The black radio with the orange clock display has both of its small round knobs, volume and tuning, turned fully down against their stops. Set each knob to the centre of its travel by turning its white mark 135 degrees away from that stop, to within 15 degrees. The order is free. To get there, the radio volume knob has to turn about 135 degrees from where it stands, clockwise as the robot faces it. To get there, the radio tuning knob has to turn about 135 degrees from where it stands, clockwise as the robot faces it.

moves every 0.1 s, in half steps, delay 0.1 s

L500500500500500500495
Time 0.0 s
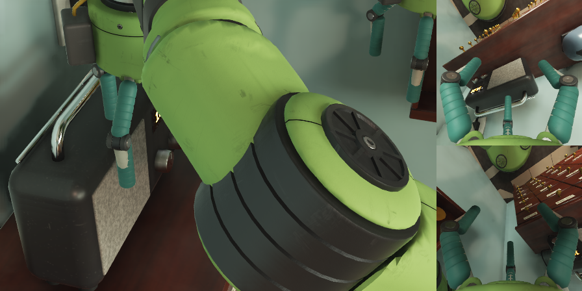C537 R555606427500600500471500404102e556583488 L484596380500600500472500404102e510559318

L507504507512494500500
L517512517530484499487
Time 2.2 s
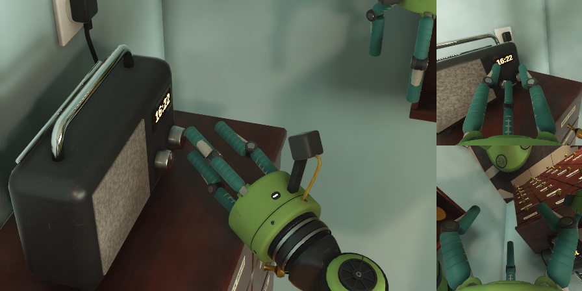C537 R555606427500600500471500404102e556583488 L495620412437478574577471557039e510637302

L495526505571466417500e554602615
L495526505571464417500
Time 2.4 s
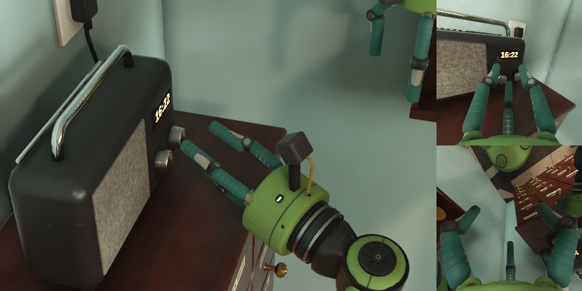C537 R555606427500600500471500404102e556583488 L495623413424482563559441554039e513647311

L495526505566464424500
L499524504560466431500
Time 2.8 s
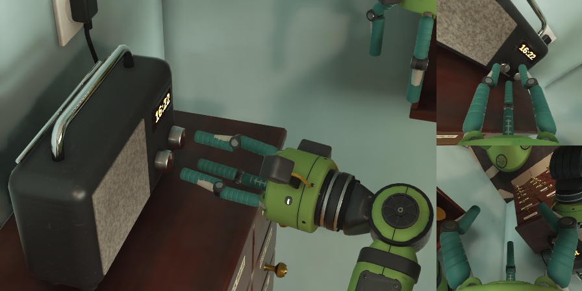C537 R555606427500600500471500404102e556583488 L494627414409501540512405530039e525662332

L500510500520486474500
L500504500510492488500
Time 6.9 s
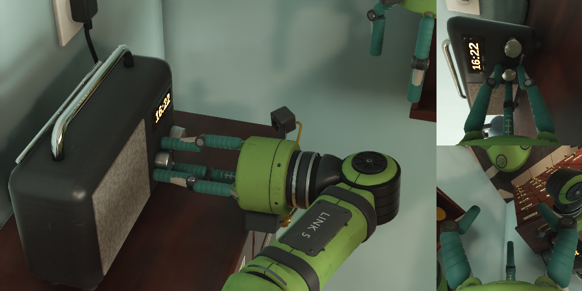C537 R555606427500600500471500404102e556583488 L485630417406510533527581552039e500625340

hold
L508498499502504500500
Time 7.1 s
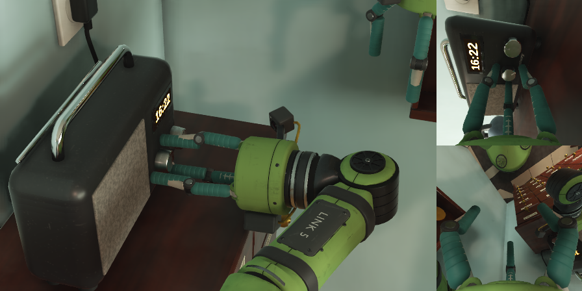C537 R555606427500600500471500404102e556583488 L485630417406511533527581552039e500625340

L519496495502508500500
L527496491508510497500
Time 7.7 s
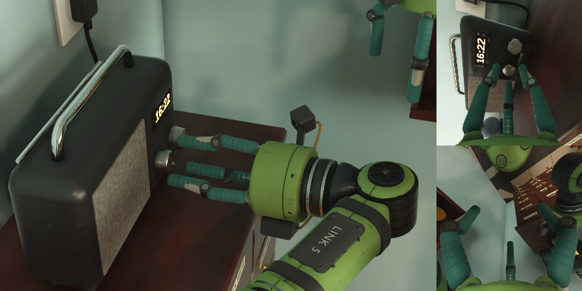C537 R555606427500600500471500404102e556583488 L490630416409510541536570561039e500627337

L512498514596488458500
L509500517602486455500
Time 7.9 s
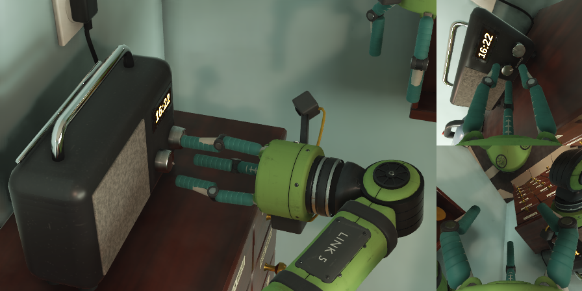C537 R555606427500600500471500404102e556583488 L492629417409511541541546579039e503632337

L507500517604486454500
L505500517606486454500
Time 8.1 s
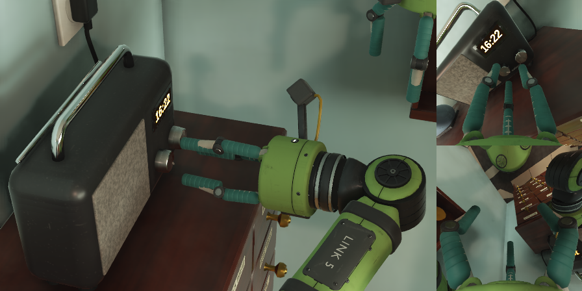C537 R555606427500600500471500404102e556583488 L493629418409511540542512590039e506639338

L505500517606484456500
L505500517606484456500
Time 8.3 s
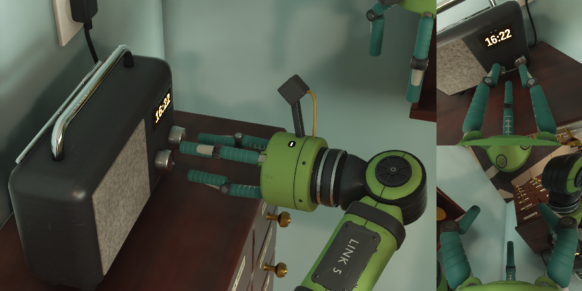C537 R555606427500600500471500404102e556583488 L493629420409511540536476590039e511646340

L507500517606484456500
L505500517607482458500e564552530
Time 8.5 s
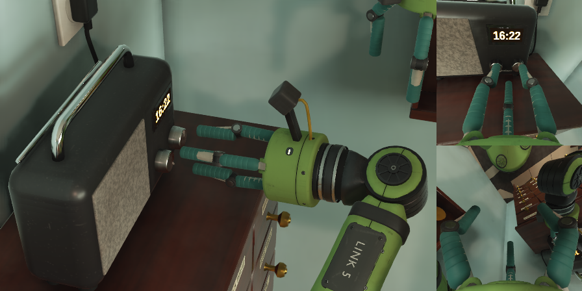C537 R555606427500600500471500404102e556583488 L494629421408511538526443578039e517652342

L505500517607482458500e564546532
L501500518601482461500
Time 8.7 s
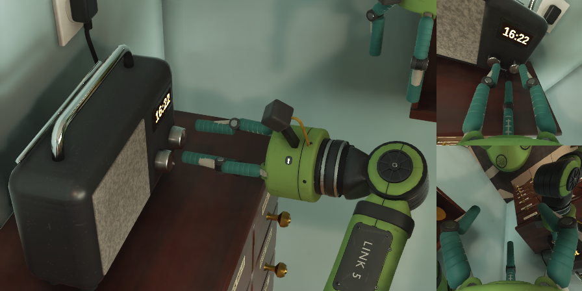C537 R555606427500600500471500404102e556583488 L494629423408511537513418555039e523657345

L499500516592484466500
L496502515575488473500
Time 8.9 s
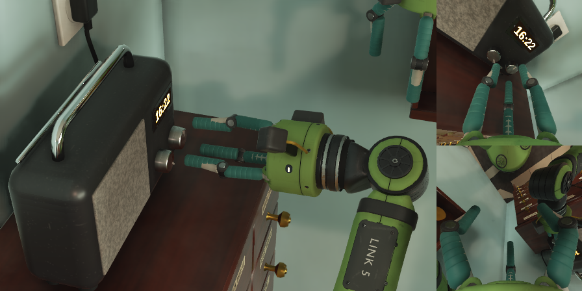C537 R555606427500600500471500404102e556583488 L494629425407511535499404527039e529661348

L496502511554492481500
L497502507533494488500
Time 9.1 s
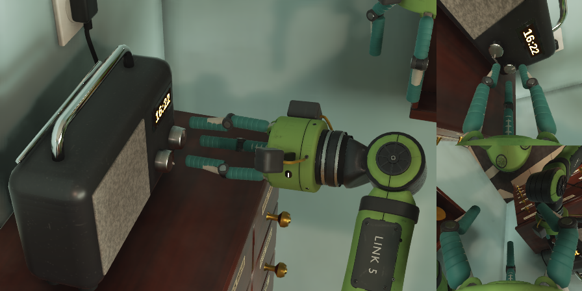C537 R555606427500600500471500404102e556583488 L494630426406510534490401504039e534664351

L498500502
L500500500506498499500
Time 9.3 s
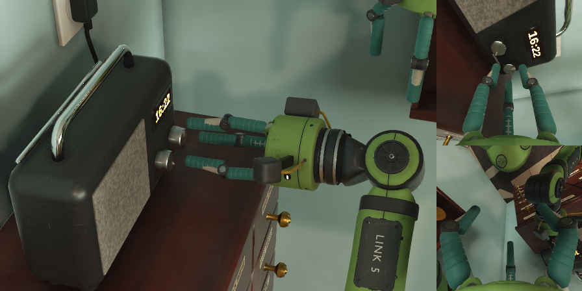C537 R555606427500600500471500404102e556583488 L494630426406511533487401495039e536665352

hold
hold
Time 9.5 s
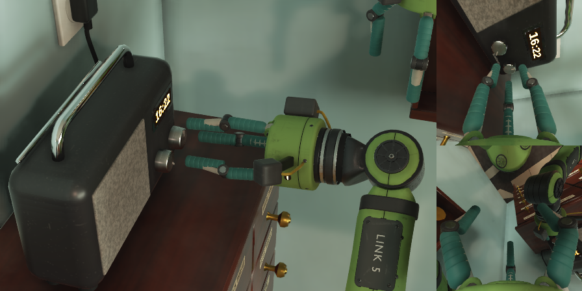C537 R555606427500600500471500404102e556583488 L493630426406510533487401493039e537665352

hold
L487502504
L475502508
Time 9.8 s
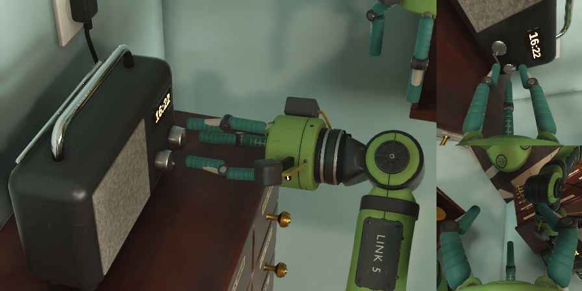C537 R555606427500600500471500404102e556583488 L493630426406510533487401493039e537665352

L471502511
L477502508
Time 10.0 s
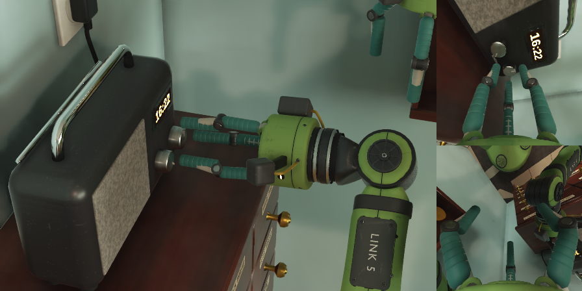C537 R555606427500600500471500404102e556583488 L491630427406510533487401493039e536664352

L487502506
hold
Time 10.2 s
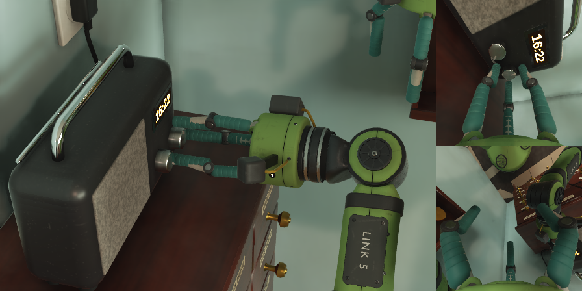C537 R555606427500600500471500404102e556583488 L489630428406510533487401493039e535664352

L498500500
hold
L498500500500500500483
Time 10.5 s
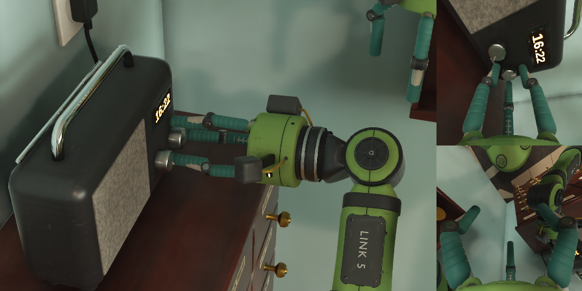C537 R555606427500600500471500404102e556583488 L488630428406510533487401493039e535664352

hold
L500500500
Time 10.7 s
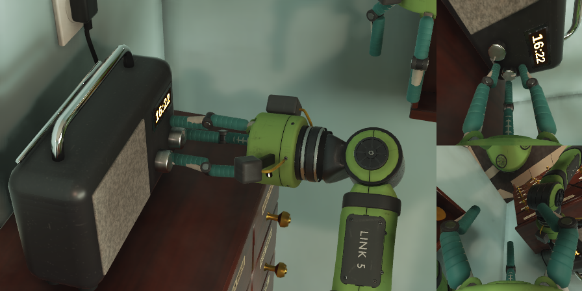C537 R555606427500600500471500404102e556583488 L488630428406510533487401493036e535664352

hold
L500500500488502504500
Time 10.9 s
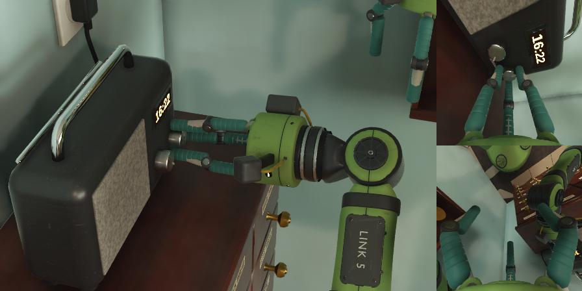C537 R555606427500600500471500404102e556583488 L488630428406510533487401493027e535664352

L500500500467504512494
L500500500439508520500e458476491
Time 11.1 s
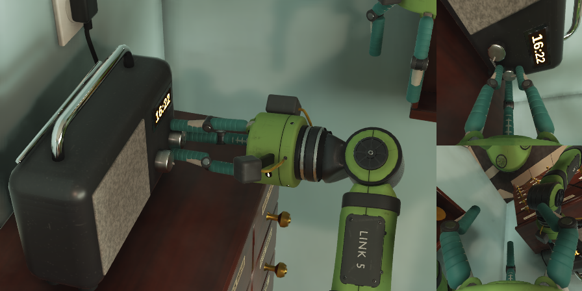C537 R555606427500600500471500404102e556583488 L488630428406510533488401495027e535664352

L500500500412510531500
L500500500395514538500
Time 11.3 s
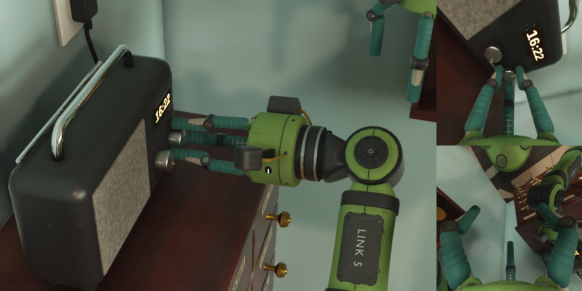C537 R555606427500600500471500404102e556583488 L488630428406510533493401511027e532662352

L500500500385516539500
L500500500381516540500
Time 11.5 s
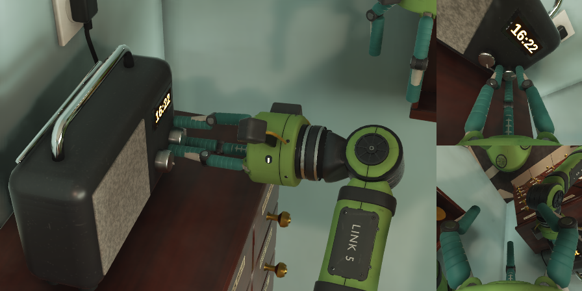C537 R555606427500600500471500404102e556583488 L488630428406510532505410542027e526658351

L500500500381514542500
L500500500381514542500e438434494
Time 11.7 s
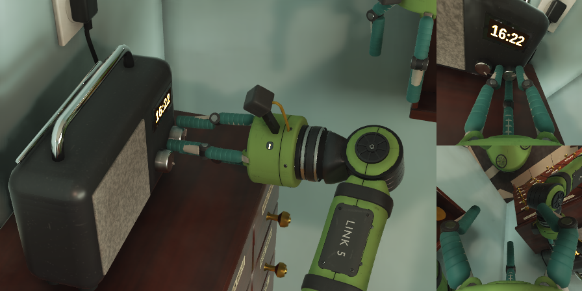C537 R555606427500600500471500404102e556583488 L488630428406510533518433572027e521654350

L500500500381514542500
L500500500383514540500
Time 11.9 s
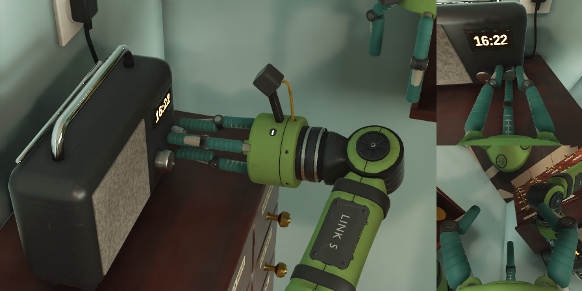C537 R555606427500600500471500404102e556584488 L488630428406510533528466590027e515648349

L498500502387514539500
L498500502398512535500
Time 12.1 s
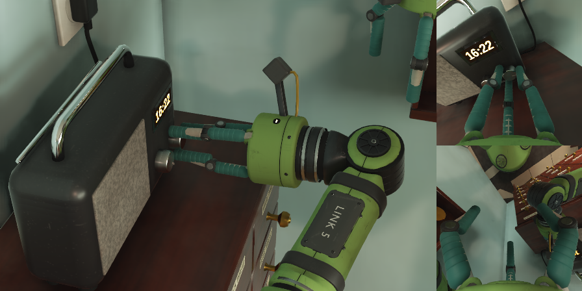C537 R555606427500600500471500404102e556584488 L488630428406510533534505594027e510641350

L498500502418510530500
L498500500444508519500
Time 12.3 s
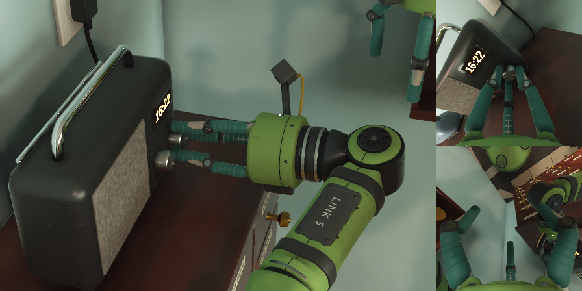C537 R555606427500600500471500404102e556584488 L488630428406510533534540585027e507635350

L498500500471504511500
L498500500490502504500
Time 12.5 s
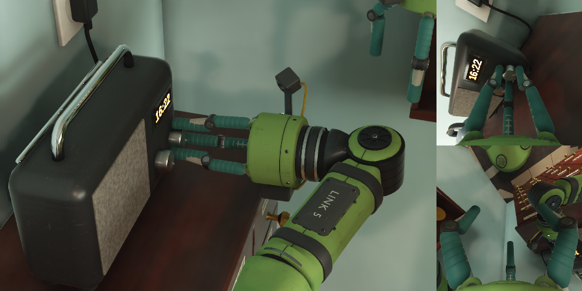C537 R555606427500600500471500404102e556584488 L488630428406510533532559574027e505631350

hold
hold
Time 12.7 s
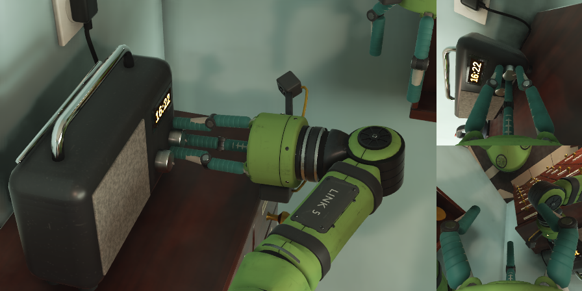C537 R555606427500600500471500404102e556584488 L488630428406510533532563571027e505630351

hold
L498500500500500500514
L498500500500500500512
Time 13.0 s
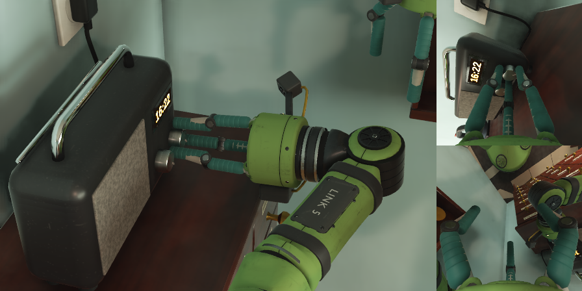C537 R555606427500600500471500404102e556584488 L488630428406510533532563571027e505630350

hold
hold
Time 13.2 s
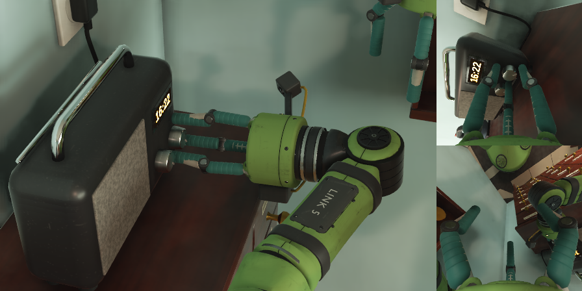C537 R555606427500600500471500404102e556584488 L488630428406510533532563571039e505630351

L504500499500502500500
L517498495500508500500
L535496488500516500500
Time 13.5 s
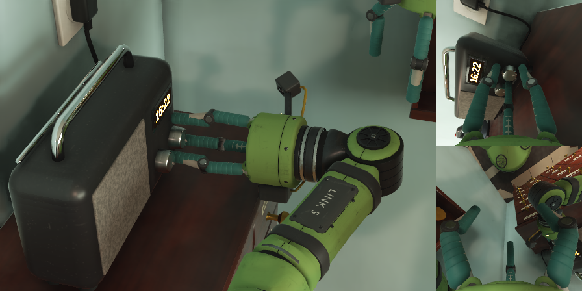C537 R555606427500600500471500404102e556584488 L488630428406510533532563571039e505630350

L552494481500522498500
L565492477500528498523
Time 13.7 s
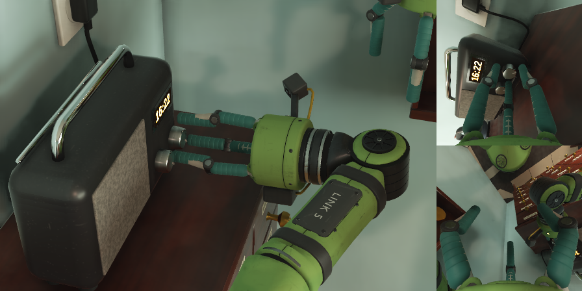C537 R555606427500600500471500404102e556584488 L491630428408510537535563570039e504630349

L576488479499530496500
L576486481499532496540
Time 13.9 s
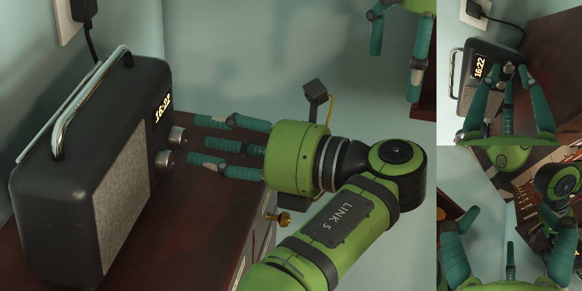C537 R555606427500600500471500404102e556584488 L497629425411511545541563566039e503630346

L563488487499526496532
L545492492497520496500
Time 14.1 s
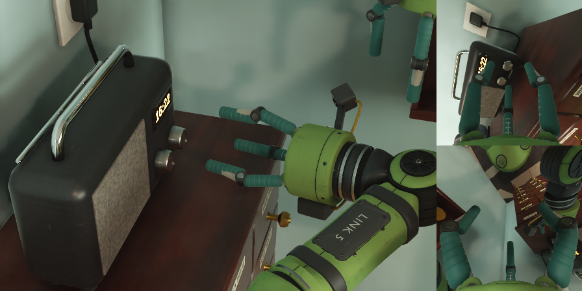C537 R555606427500600500471500404102e556584488 L504628424416512553548562562073e503630344

L524496498
L510498500
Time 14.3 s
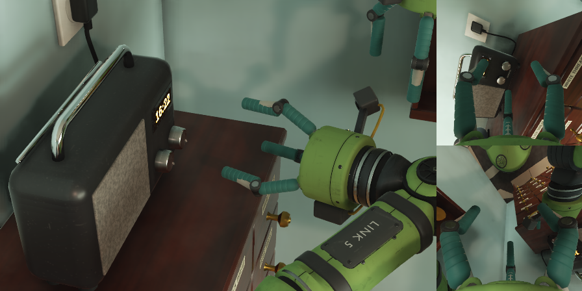C537 R555606427500600500471500404102e556584488 L509627423420513559553562558082e502630343

hold
hold
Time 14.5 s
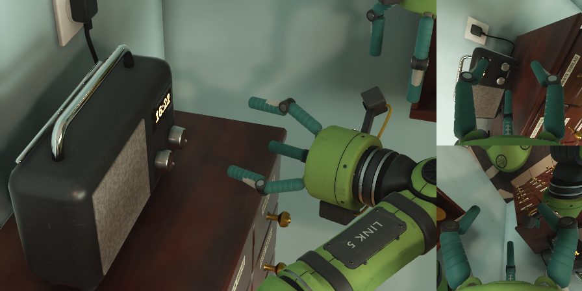C537 R555606427500600500471500404102e556584488 L510627422422514560555562556082e502630343

L500500500
hold
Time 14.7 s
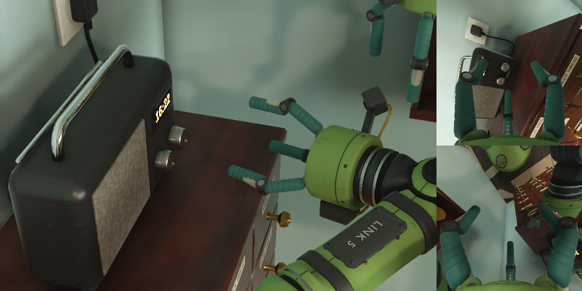C537 R555606427500600500471500404102e556584488 L510627423422514560555562556082e502630343

hold
hold
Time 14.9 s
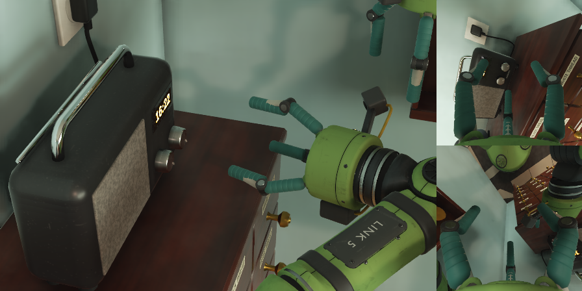C537 R555606427500600500471500404102e556584488 L510627423422514560555562556082e502630343

hold
hold
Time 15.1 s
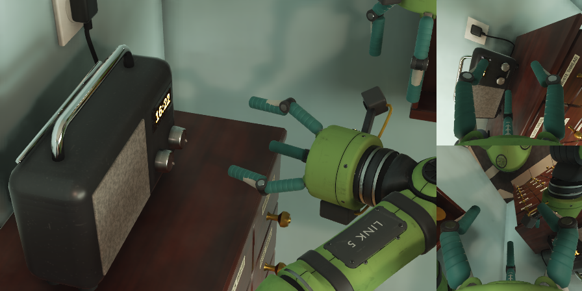C537 R555606427500600500471500404102e556584488 L510627423422514560555562556082e502630343

hold
hold
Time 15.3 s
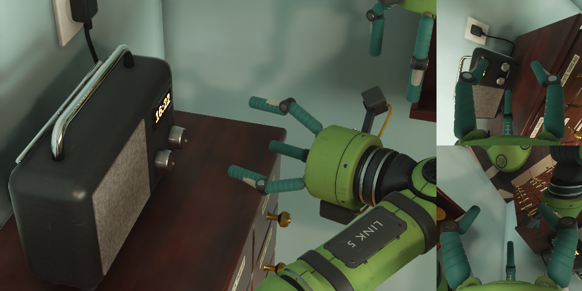C537 R555606427500600500471500404102e556584488 L510627423422514560555562556082e502630343

done
